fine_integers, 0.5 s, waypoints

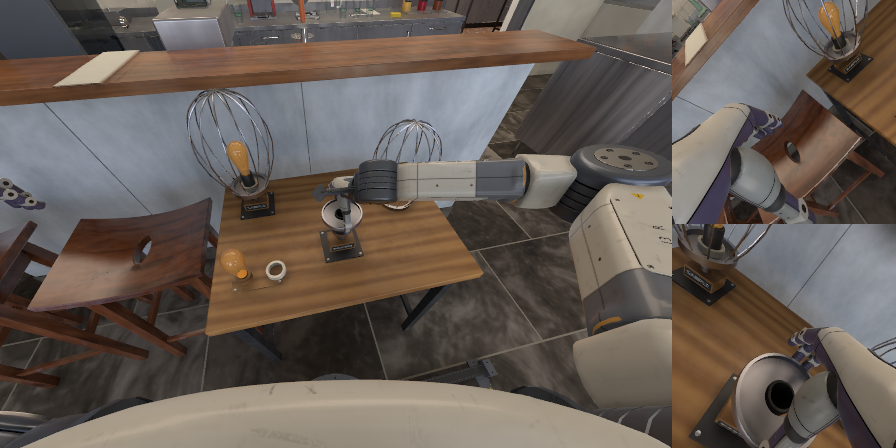R 536 -19 153, 4 12 -99, 96 26 7, 96, tips 16 -23 117, 21 115 119, 4 98 124, -13 93 122, -27 109 99. L 338 495 336, 0 0 -100, -100 0 0, 96, tips 15 12 123, 21 -106 124, 4 -106 125, -13 -107 122, -28 -104 102. Base. Head -1 51. Camera 126 -2 602, 63 -1 -78, -2 -100 0
53645,-1857,15349,-18749,-24698,-1843,9600,1621,-2342,11713,2108,11521,11935,397,9792,12368,-1285,9330,12220,-2745,10905,9899,33780,49459,33628,22212,-22213,2,9600,1500,1197,12309,2112,-10565,12424,397,-10618,12530,-1257,-10691,12154,-2816,-10436,10223,0,0,0,-224,8910

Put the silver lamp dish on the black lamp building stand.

53551,-1909,13165,-18750,-24699,-1847,9600,1390,-2205,11734,2188,11478,11892,401,9395,12375,-1207,8590,12258,-2771,11099,9727,33764,49453,33646,22217,-22215,8,9600,1500,1197,12309,2112,-10564,12424,397,-10618,12530,-1257,-10691,12154,-2816,-10436,10223,-1,17,-2,-222,8909
